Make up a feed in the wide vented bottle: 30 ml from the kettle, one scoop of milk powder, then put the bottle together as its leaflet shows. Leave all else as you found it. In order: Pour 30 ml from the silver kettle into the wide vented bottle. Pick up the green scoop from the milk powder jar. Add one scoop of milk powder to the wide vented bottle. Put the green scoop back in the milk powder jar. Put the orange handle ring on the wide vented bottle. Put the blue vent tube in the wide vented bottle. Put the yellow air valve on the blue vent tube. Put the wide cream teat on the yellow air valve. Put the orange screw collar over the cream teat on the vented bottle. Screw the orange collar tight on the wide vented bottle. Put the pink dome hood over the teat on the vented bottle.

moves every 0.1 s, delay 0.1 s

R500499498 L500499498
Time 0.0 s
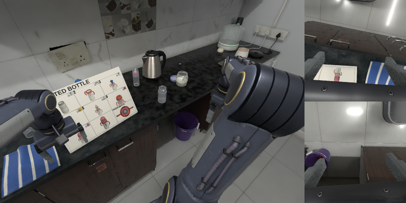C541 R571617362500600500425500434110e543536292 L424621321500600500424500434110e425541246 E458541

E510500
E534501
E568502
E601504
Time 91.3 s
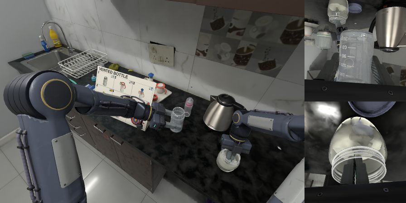C543 R589668326489593464596500472002e599561288 L529624352593537499501500600056e444547306 E507543

hold
hold
hold
hold
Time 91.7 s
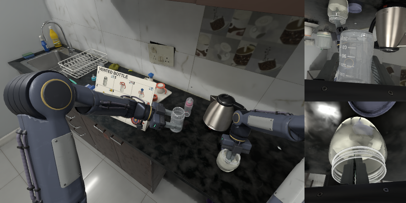C543 R589668326489593464596500472002e599561288 L529624352593537499501500600056e444547306 E507543

hold
hold
hold
hold
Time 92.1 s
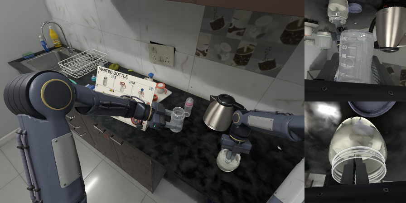C543 R589668326489593464596500472002e599561288 L529624352593537499501500600056e444547306 E507543

R500498499
R500497499
R499496499
R499495500
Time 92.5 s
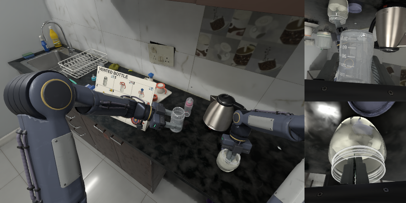C543 R589668326489593464596500472002e599561288 L529624352593537499501500600056e444547306 E507543

R499494500
R499495499
R499495499
R499495499
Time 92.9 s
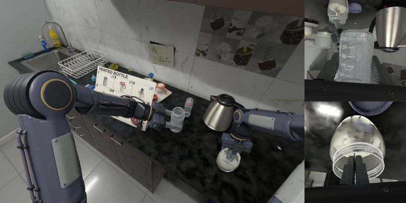C543 R589666326489593464596500472002e598560287 L529624352593537499501500600056e444547306 E507543

R499494499
R499495499
R500495499
R500495500
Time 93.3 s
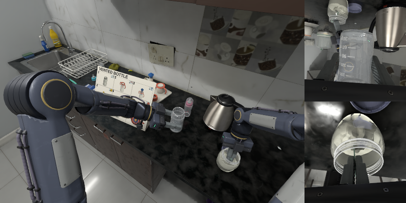C543 R588664326489593464596500472002e598559286 L529624352593537499501500600056e444547306 E507543

R499495500
R499495499
R499496499
R499497499
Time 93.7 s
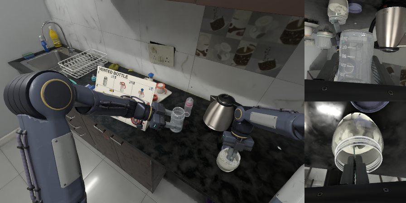C543 R588662326489593464596500472002e598558285 L529624352593537499501500600056e444547306 E507543

hold
hold
R500499499
hold
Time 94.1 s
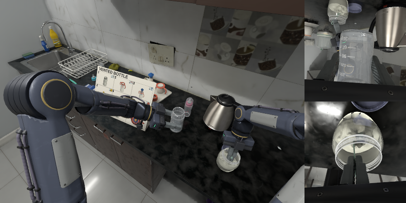C543 R588662326489593464596500472002e598558285 L529624352593537499501500600056e444547306 E507543

hold
hold
hold
hold
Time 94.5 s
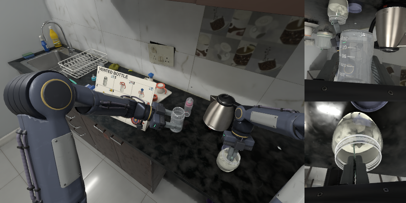C543 R589662326489593464596500472002e598558285 L529624352593537499501500600056e444547306 E507543

hold
hold
hold
hold
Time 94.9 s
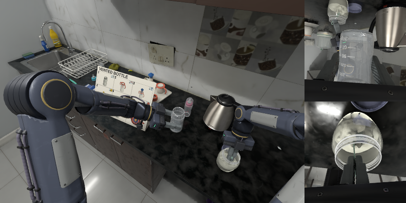C543 R589662326489593464596500472002e598558285 L529624352593537499501500600056e444547306 E507543

hold
hold
hold
hold
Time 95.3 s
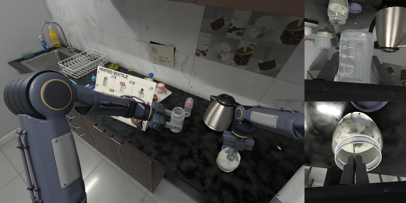C543 R588662326489593464596500472002e598558285 L529624352593537499501500600056e444547306 E507543

hold
hold
hold
hold
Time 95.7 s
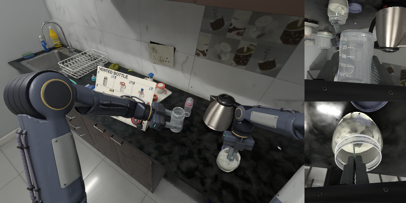C543 R588662326489593464596500472002e598558285 L529624352593537499501500600056e444547306 E507543

hold
hold
hold
hold
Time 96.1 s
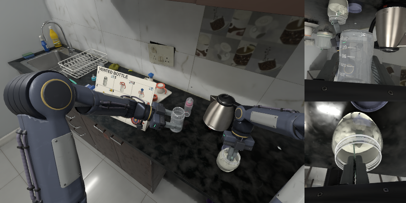C543 R588662326489593464596500472002e598558285 L529624352593537499501500600056e444547306 E507543

hold
hold
hold
hold
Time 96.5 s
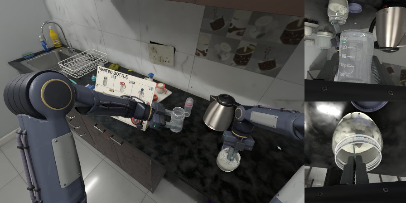C543 R588662326489593464596500472002e598558285 L529624352593537499501500600056e444547306 E507543

hold
hold
hold
hold
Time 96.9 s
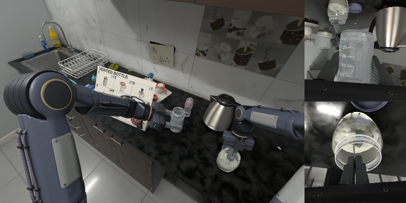C543 R588662326489593464596500472002e598558285 L529624352593537499501500600056e444547306 E507543

hold
hold
hold
hold
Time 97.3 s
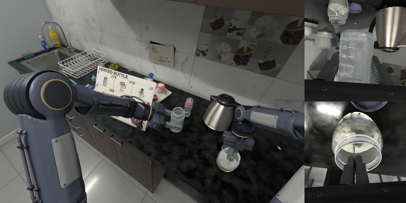C543 R588662326489593464596500472002e598558285 L529624352593537499501500600056e444547306 E507543

hold
hold
hold
hold
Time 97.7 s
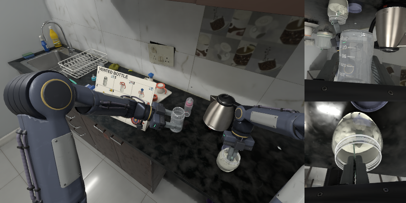C543 R588662326489593464596500472002e598558285 L529624352593537499501500600056e444547306 E507543

hold
hold
hold
hold
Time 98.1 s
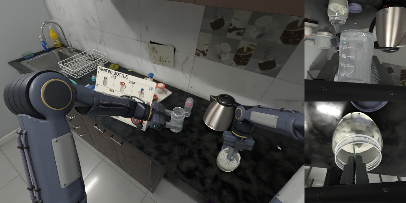C543 R588662326489593464596500472002e598558285 L529624352593537499501500600056e444547306 E507543

hold
hold
hold
hold
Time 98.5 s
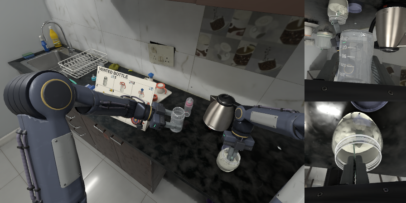C543 R588662326489593464596500472002e598558285 L529624352593537499501500600056e444547306 E507543

hold
hold
hold
R499497499497500501500
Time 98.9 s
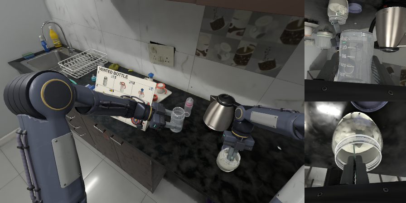C543 R588662326489593464596500472002e598558285 L529624352593537499501500600056e444547306 E507543

R499495499493501501500
R499494499491501502500
R500492499489500503500
R500491499488500504500
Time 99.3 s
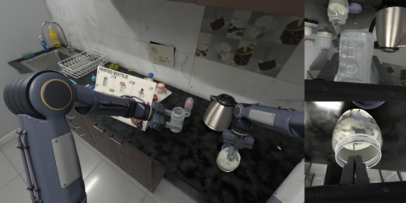C543 R588660326487588455596500471002e598562290 L529624352593537499501500600056e444547306 E507543

R500489499488500503500
R499483499493500502500
R499475499
R499469500500500500500
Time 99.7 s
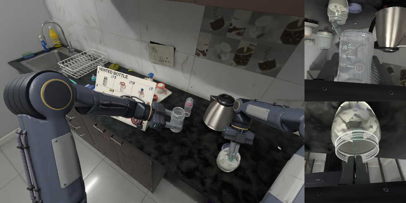C543 R589654326483581444596500471002e597563292 L529624351593538499501500600056e444547306 E507543

R499470500
R499476500
R500485499
R500492498
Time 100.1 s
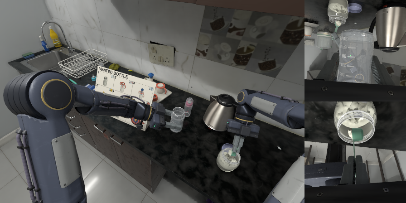C543 R589644326483581444596500471002e596560289 L529624351593537499501500600056e444547306 E507543

hold
R499499499
hold
R499497499
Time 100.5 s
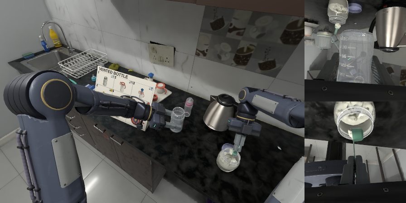C543 R589642326483581444596500471002e596559289 L529624351593537499501500600056e444547306 E507543

R501485498501501504500
R503471497503502508500
R504461497505502511500
R501455498505502513500e509494481
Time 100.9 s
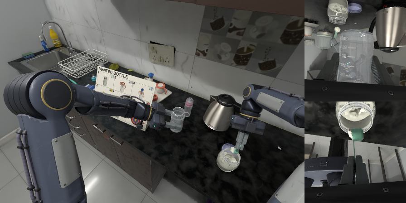C543 R589636326478581446595506470002e596557285 L529624351593537499501500600056e444547306 E507543

R492456501505503514500e508496485
R483458504505503513500e502495488
R475460506506502512500
R470461507506503512500
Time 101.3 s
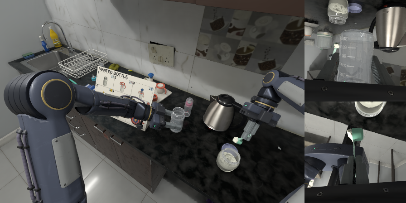C543 R585616327459579455590528468002e598553277 L529624352593538499501500600056e444547306 E507543

R469462507504507511500
R469462506502510509500
R468462507500514507500
R466463508498517506500
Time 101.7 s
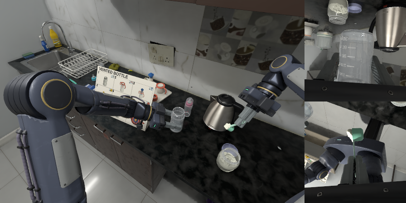C543 R572599330443574465581543460002e595549273 L529624352593537499501500600056e444547306 E507543

R465468509497518506500
R464472509497519506500
R461483510498521508500
R458493511499523510500
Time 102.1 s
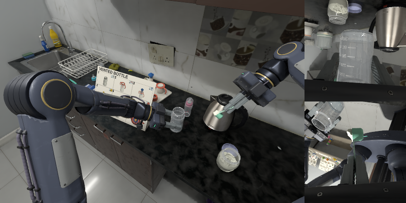C543 R558587335429568479563547438002e592545268 L529624352593537499501500600056e444547306 E507543

R456500511499524512500
R456502511500525512500
R458505512501524513500
R461506511501523513500
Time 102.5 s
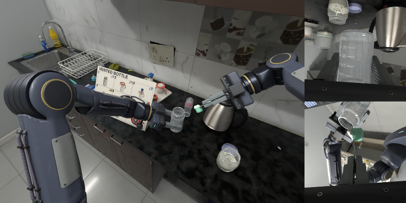C543 R539587340416554506529554421002e588541258 L529624352593537499501500600056e444547306 E507543

R471506510496521511500
R481505509489519509500
R491503509483515507500
R497502508479513507500
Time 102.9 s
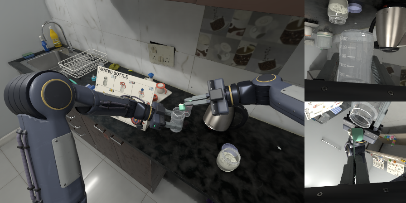C543 R528589345413542527496547412002e587540256 L530624352593537499501500600056e444547306 E507543

R500501507478512507500
R500501507478511507500
R501501507477511507500
R502501507477511507500
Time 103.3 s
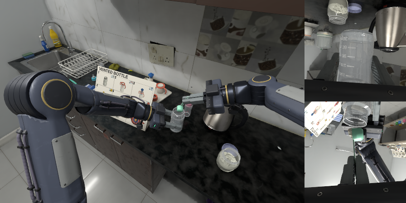C543 R528590349414542528476515404002e587541259 L530624352593537499501500600056e444547306 E507543

R502502507477511507500
R503502508476511507500
R502503508477511507500
R502503507477512507500
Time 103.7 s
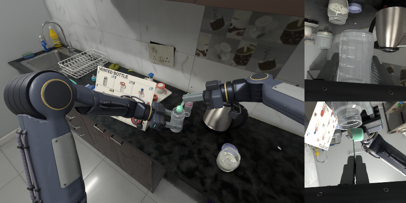C543 R529591353414542527461478410002e588542263 L529624352593537499501500600056e444547306 E507543

R503503506477512507500
R504504506477512507500
R504504506477511507500
R504504506477511507500
